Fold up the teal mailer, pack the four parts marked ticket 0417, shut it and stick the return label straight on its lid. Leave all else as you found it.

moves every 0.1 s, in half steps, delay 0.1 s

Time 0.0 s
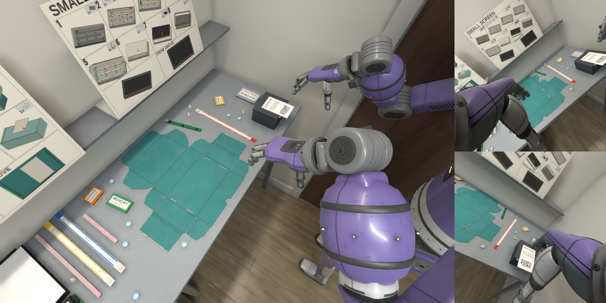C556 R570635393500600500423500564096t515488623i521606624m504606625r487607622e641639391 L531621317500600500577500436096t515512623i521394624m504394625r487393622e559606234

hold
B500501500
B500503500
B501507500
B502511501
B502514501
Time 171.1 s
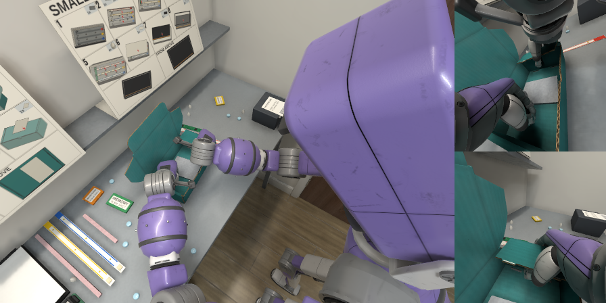C556 R470685379458589520542499591019t516536620i521572624m504568623r488577620e552661346 L454689343499600502520502402000t515458621i521447623m504444623r488439622e476646246

R493506491t500500499i500501500m500502500r500502500
R493506491t500502499i500499500m500500499
R494504493t500501500i500498500m500499500
R496502495497498503500t500496501i500502500m500503500r500504500
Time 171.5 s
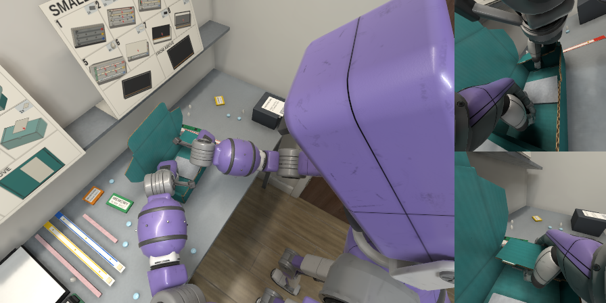C556 R470685378458589520542499591025t516534620i521576624m504572624r488580620e552661345 L454689343499600502520502402000t515458621i521447623m504443623r488439622e476646246

R500496500486492508500t499481503i500510500m500510500r500511501e519502515
R505492503473484514500t498470503i500517500m501515500r500514501
R510488507467482516500t498463501i499524500m501523500r500518500
R511490509469482515500t499479501i499520499m500514501r500511500
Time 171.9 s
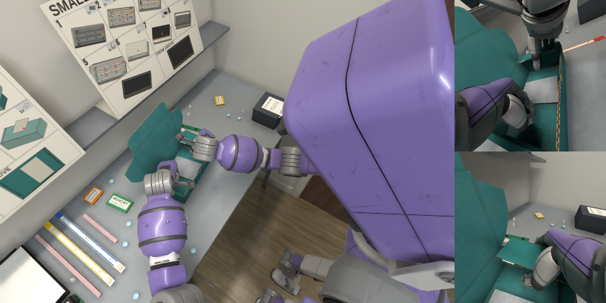C556 R470684377451587505535514593060t515512624i521590625m504584624r488592621e557662348 L454689343499600502520502402000t515458621i521447623m504443623r488439622e476646246

R508490512468482513500t500493500i499513498m500506500r500505500
R508492512470484511500t500503500i500498500m500498500r500498501
R509492516470484511500t500503500i501493501m500498500r500496501
R506494515469484509500i501492502r500495500
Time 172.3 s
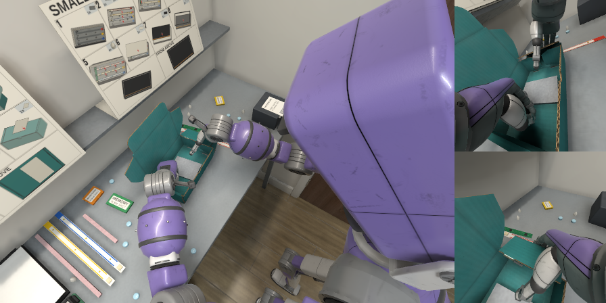C556 R472681378444581480521537590085t515500624i520604624m504594625r488599622e562663352 L454689343499600502520502402000t515458621i521447623m504443623r488439622e476646246

R507494517469484509500r499496500
R507494517469484509500
R507496517470484511500
R506496519472486510500t500502500i500497500m500498500r500497500
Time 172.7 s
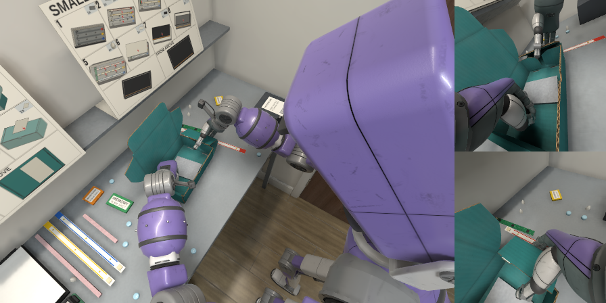C556 R474679380443569456507558581081t515500624i521598625m504593625r487594622e564661355 L454689343499600502520502402000t515458621i521447623m504443623r488439622e476646246

R507498525475488507500i500495500
R508500529476490505500t500504500m500496500r500496500
R509502531478490504500i500496500
R509504531478490504500t500506500i500493500m500495500r500495500
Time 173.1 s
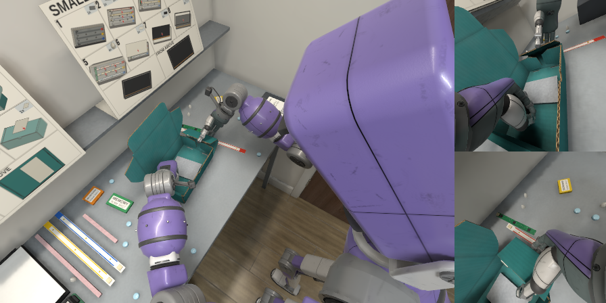C556 R476677384444556439497572569074t515503624i521593625m504590625r487591622e564658358 L454689343499600502520502402000t515458621i521447623m504443623r488439622e476646246

R506508529480492504500t500507500i500490500m500495500r500495500
R503512526483492505500t500509500i500494500m500492500r500493500
R500514523485492504500t500506500i500492500m500490500r500490500
R500516521485494504500t500507500i500493500m500493500r500493500
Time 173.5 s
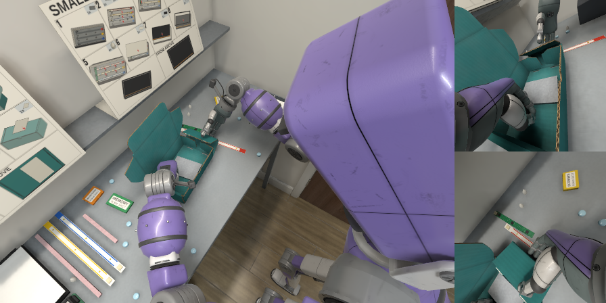C556 R478678389446544428490581558058t515511624i521584626m504583625r487584622e562654362 L454689343499600502520502402000t515458621i521447623m504443623r488439622e476646246

R500516521485494504500t500511500i500488500m500491500r500490500
R501514518485494506500t500510500i500490500m500495500r500495500
R499508511t500503500i500495500m500495500r500495500
Rt500502500i500497500m500496500r500496500
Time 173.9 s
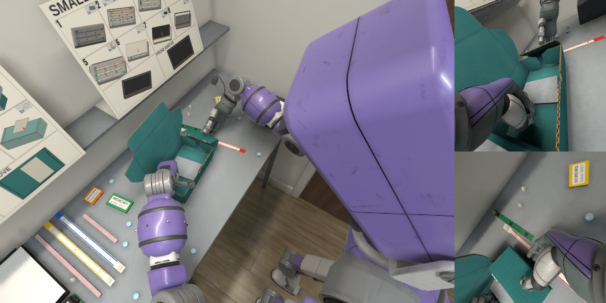C556 R478680392448534422484586548037t515521624i521572626m504574625r487574622e560651364 L454689343499600502520502402000t515458621i521447623m504443623r488439622e476646246

R498502501499500498500t500498500m499500500
Rt501508499i500494499m500499500
Rt500501500i500499500m500499500
R496504501498500501500t501506499i500496499
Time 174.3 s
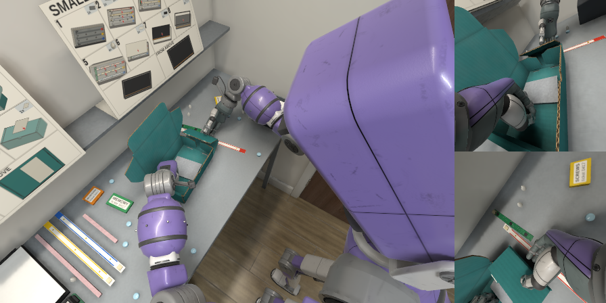C556 R478680392448534421484586548032t515523624i521568625m504572625r487571622e560651364 L454689343499600502520502402000t515458621i521447623m504443623r488439622e476646246

R490506493493498504500t500499501i500502500
R485504484491496505500i500502500
R486498479495496504500
R488490481501498502500
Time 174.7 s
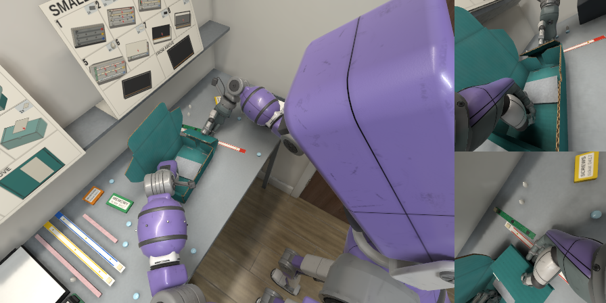C556 R477680390449529419481588544032t515524624i521570625m504571625r487571622e558651363 L454689343499600502520502402000t515458621i521447623m504443623r488439622e476646246

R491490482508504500500
R491492484515508496500
R491492482521508494500
R489492482523510493500
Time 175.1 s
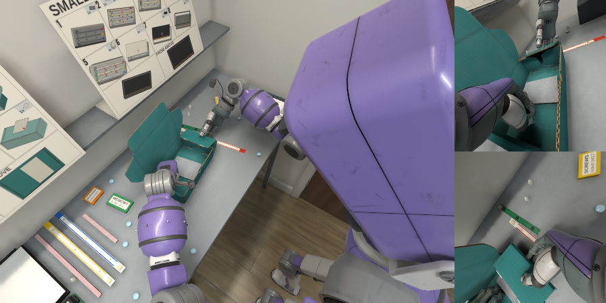C556 R475678386447537424484584552032t515523625i521571625m504571625r487571622e561655360 L454689343499600502520502402000t515458621i521447623m504443623r488439622e476646246

R491496482523512491500e516518491
R491496482526512490500e514516492
R491496482527512492500
R490498480527514492500
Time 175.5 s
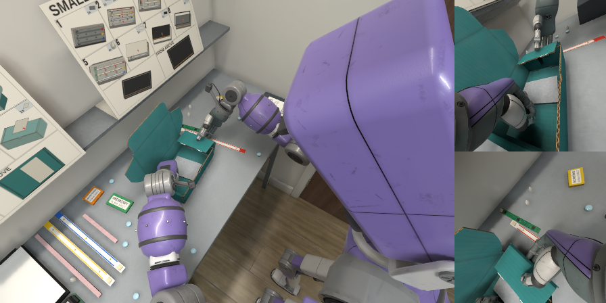C556 R474677382444553437494573568033t515523625i521571625m504571625r487571622e563659358 L454689343499600502520502402000t515458621i521447623m504443623r488439622e476646246

R489500482529514492500
R489504484529514492500i500498500
R489504482531516491500
R489504482531516491500
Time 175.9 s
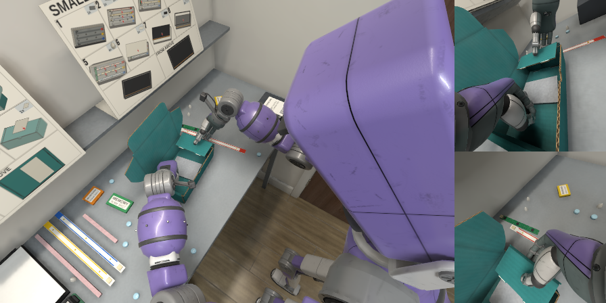C556 R472677379441568457506557582033t515523625i521571625m504571625r487571622e563661354 L454689343499600502520502402000t515458621i521447623m504443623r488439622e476646246

R490506486531516491500
R493510490531518491500
R493512491532518489500
R492514494530518489500
